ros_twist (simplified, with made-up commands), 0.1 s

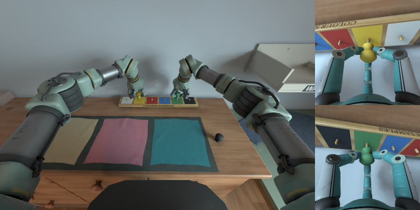R 719 -123 957, 39 5 -92, 33 92 20, 31, tips 0 -25 145, 20 11 144, -20 11 144. L 729 113 948, 37 -7 -92, -34 92 -21, 22, tips 0 22 145, 16 -8 144, -16 -7 145. Base. Head 0 41. Camera 112 0 1402, 75 0 -66, 0 -100 0

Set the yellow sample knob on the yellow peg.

right_twist: {linear: {x: -0.001, y: -0.001, z: -0.019}, angular: {x: 0.00, y: 0.00, z: 0.00}}
right_gripper: {position: 0.016}
right_thumb: {thumb_x: 0.000, thumb_y: 0.000, thumb_z: 0.000}
right_index: {index_x: 0.000, index_y: 0.000, index_z: 0.000}
right_middle: {middle_x: 0.000, middle_y: 0.000, middle_z: 0.000}
left_twist: {linear: {x: 0.003, y: 0.000, z: -0.017}, angular: {x: 0.00, y: 0.00, z: 0.00}}
left_gripper: {position: 0.007}
left_thumb: {thumb_x: 0.000, thumb_y: 0.000, thumb_z: 0.000}
left_index: {index_x: 0.000, index_y: 0.000, index_z: 0.000}
left_middle: {middle_x: 0.000, middle_y: 0.000, middle_z: 0.000}
cmd_vel: {linear: {x: 0.000, y: 0.000}, angular: {z: 0.00}}
head: {pan: 0.00, tilt: 0.00}
